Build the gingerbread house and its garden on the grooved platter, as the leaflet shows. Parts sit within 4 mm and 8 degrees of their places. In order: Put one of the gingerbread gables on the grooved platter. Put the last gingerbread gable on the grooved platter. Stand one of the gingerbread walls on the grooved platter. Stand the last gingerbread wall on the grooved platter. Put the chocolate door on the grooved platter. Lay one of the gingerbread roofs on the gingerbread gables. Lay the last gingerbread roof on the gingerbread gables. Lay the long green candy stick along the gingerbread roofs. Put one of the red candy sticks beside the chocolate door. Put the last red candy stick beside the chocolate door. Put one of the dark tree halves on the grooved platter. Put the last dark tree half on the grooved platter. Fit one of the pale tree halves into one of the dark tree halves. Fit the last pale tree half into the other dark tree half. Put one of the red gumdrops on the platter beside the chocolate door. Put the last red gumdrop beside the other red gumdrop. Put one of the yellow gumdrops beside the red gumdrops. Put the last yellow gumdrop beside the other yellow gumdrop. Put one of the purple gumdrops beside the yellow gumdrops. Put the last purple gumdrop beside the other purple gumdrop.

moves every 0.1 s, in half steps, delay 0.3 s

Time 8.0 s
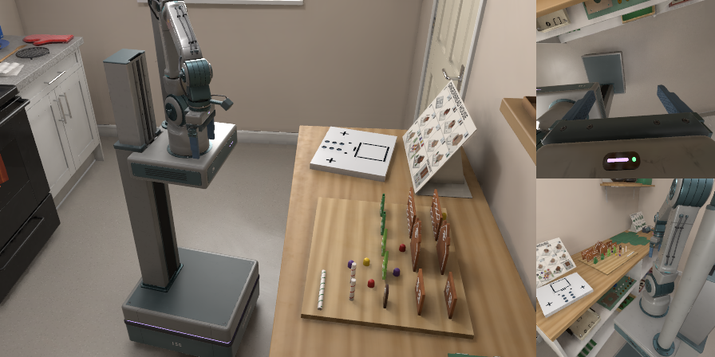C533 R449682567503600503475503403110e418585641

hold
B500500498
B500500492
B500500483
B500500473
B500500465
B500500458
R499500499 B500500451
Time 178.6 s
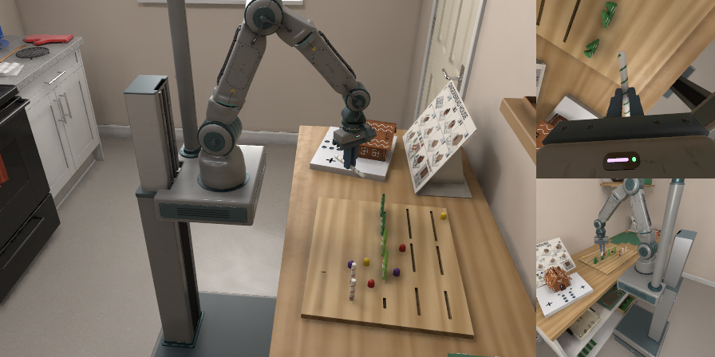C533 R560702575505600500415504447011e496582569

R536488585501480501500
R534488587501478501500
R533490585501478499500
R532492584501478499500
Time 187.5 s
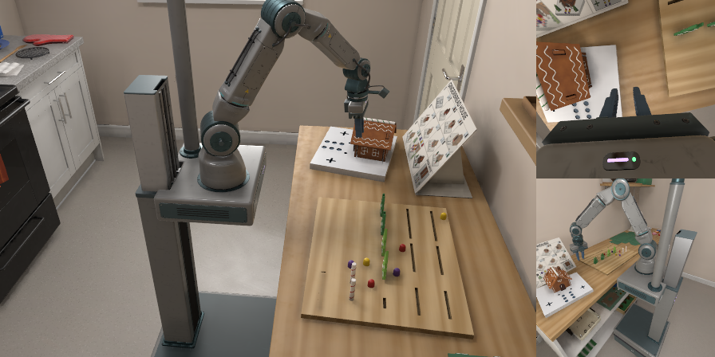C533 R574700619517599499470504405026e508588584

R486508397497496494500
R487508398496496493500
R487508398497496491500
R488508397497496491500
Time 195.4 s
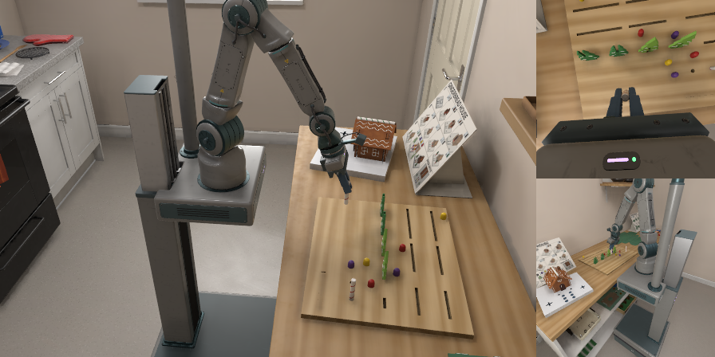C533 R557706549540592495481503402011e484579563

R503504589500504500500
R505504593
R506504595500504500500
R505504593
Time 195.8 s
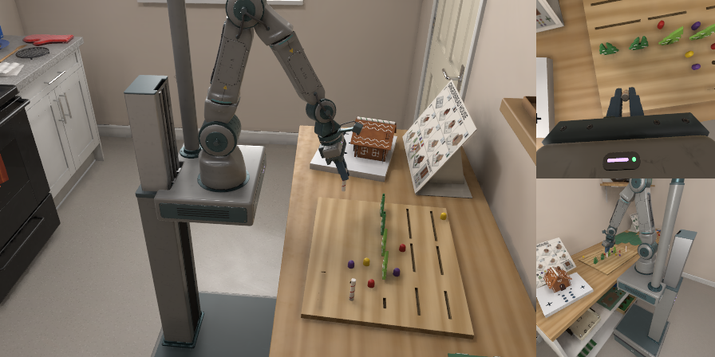C533 R557706566539592494479503402011e484579574

R503502589501504499500e511504531
R503502589
R505504591500504500500
R505506596
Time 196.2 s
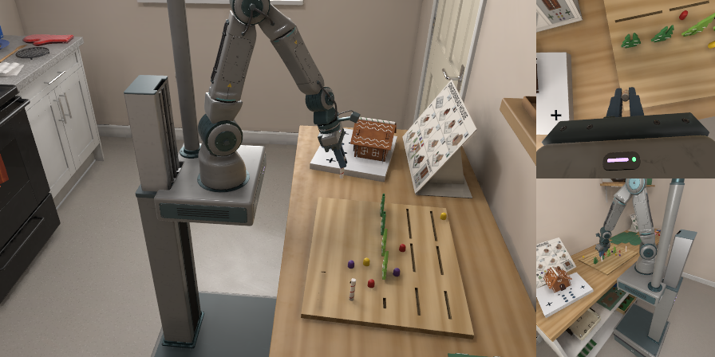C533 R557707585539592493477502403011e486579583

R503502598500502500500
R502498599501502499500
R502498596503504500500
R502502596
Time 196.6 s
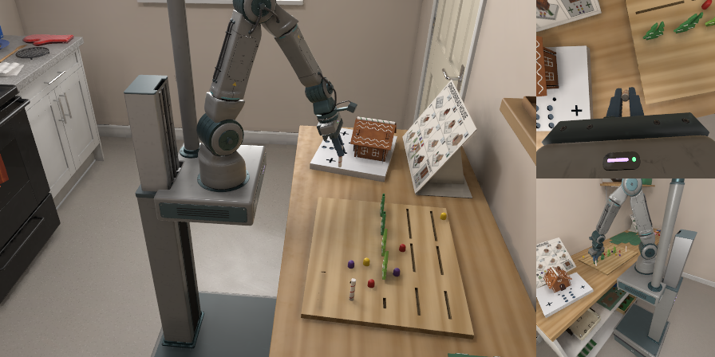C533 R558708604539592492474502403011e489581590

R502506593500504500500
R502506591
R505506591500502500500
R513508588500502500500
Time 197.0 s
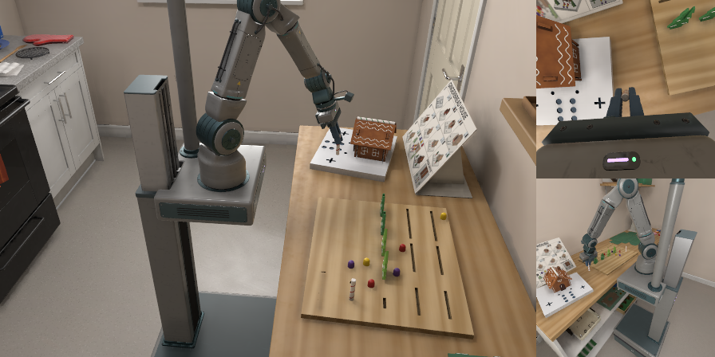C533 R558708624539592492472503404011e492584599

R519512588
R523514584
R527514582
R533514580501502499500
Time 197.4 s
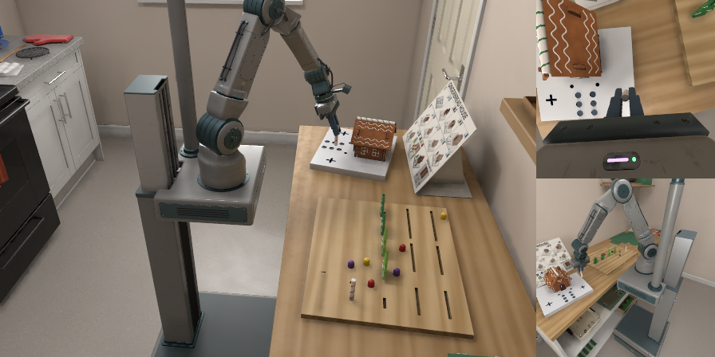C533 R559709643539592490470503405011e496589609

R537516578
R540516575
R539516571
R536518563
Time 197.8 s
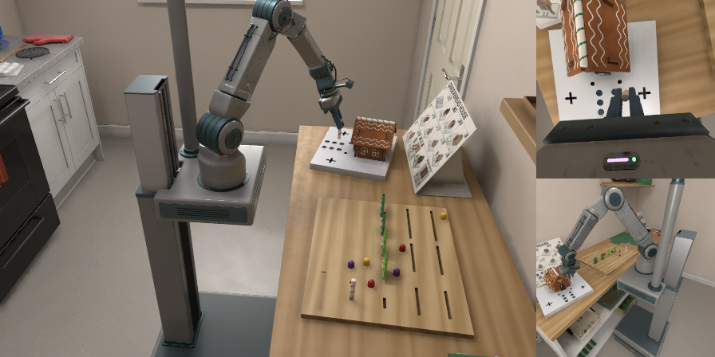C533 R565712660539592490469503405011e501597619

R532520553
R526524536
R517530517
R511532506
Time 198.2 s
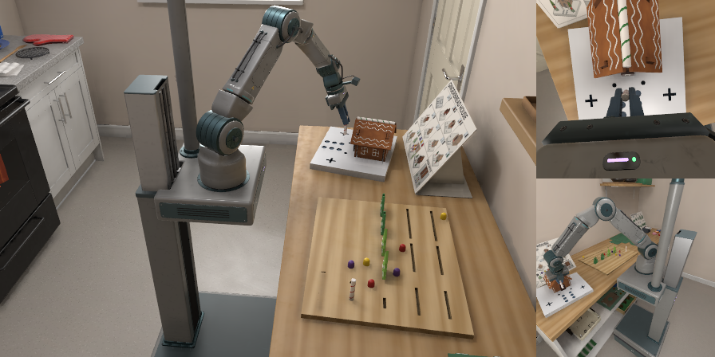C533 R572716675539592490468503405011e508607628

R510530502
R508522500
R506514500
R503508500
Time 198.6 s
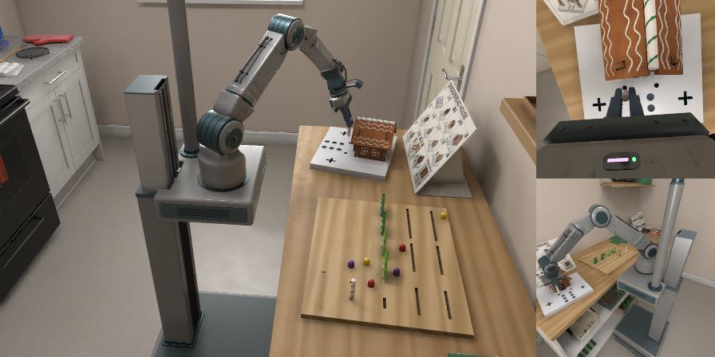C533 R576722681539592490469503405011e511614632

hold
hold
hold
hold
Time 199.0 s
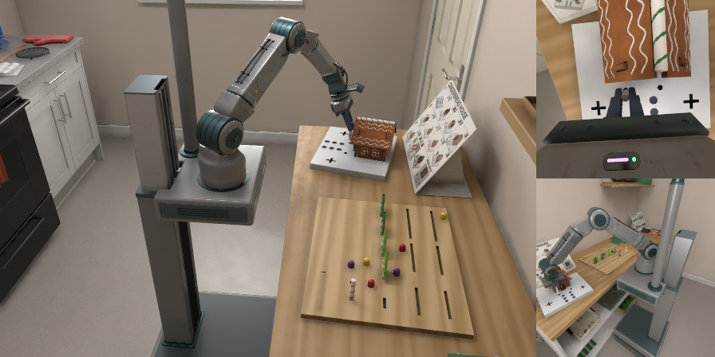C533 R578725681539592490469503405011e512617634

hold
R500502500500500503500
R503504500
R503506500
R503506500
R503504500
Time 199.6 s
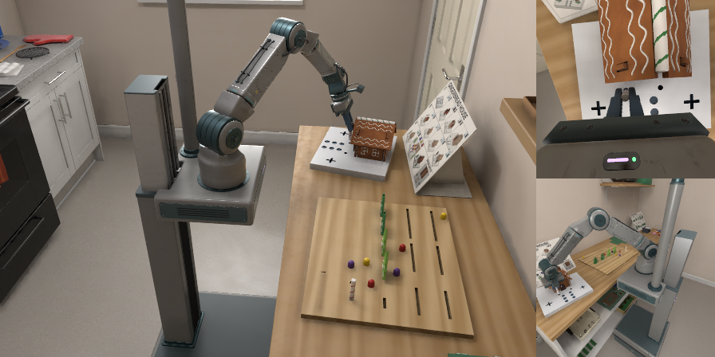C533 R578725681539592490469503405011e513617634

R504504499
R503506500
R500506500
R500504500
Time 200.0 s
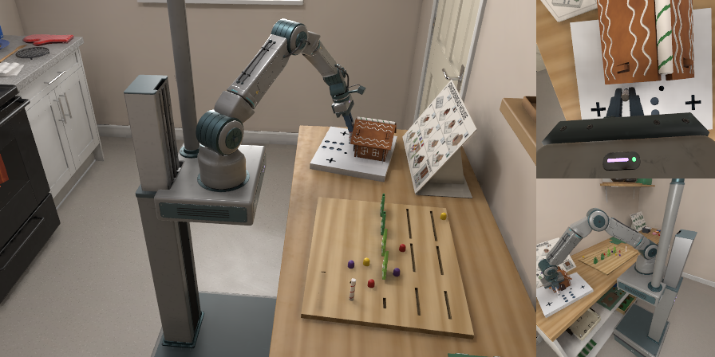C533 R578727681538592490469503405011e514618634

hold
hold
hold
hold
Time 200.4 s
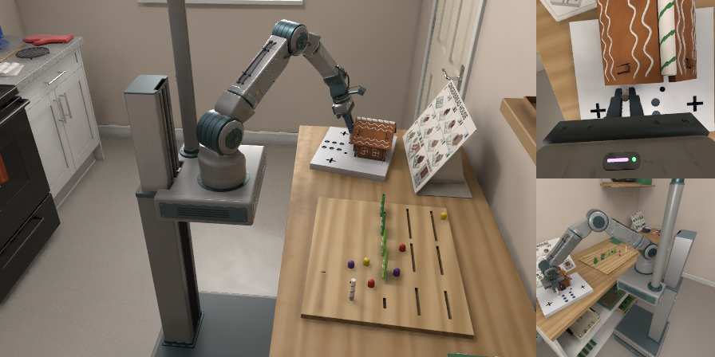C533 R579728681538592490469503405011e514619634

R500500497
R499502499
R499504499
R500506500
R500506500
R500504500
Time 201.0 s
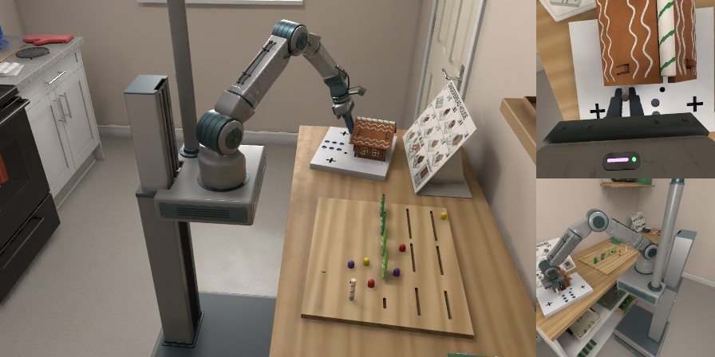C533 R579728681538592490469503405011e514619634

R499504501
R500504500
R501504499
R501504499
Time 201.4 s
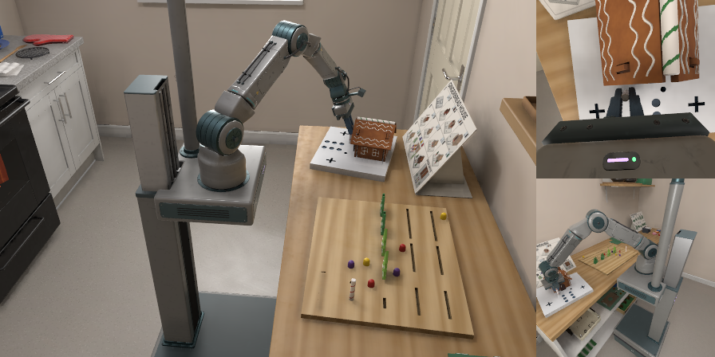C533 R579729681538592490469503405011e514620635

hold
R500504500
hold
R500504500
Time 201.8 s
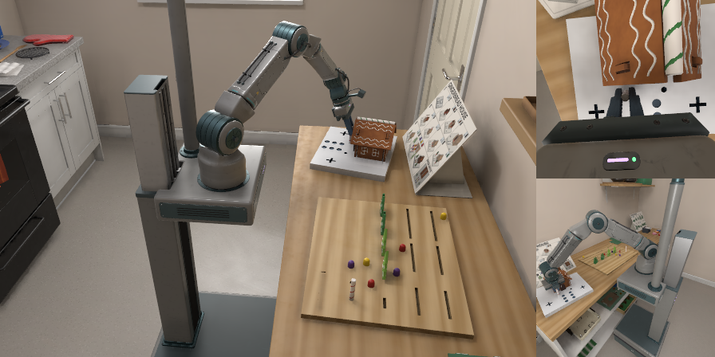C533 R579730681538592490469503405011e514620635

R500504500
R500504500
R500504500
R501504499
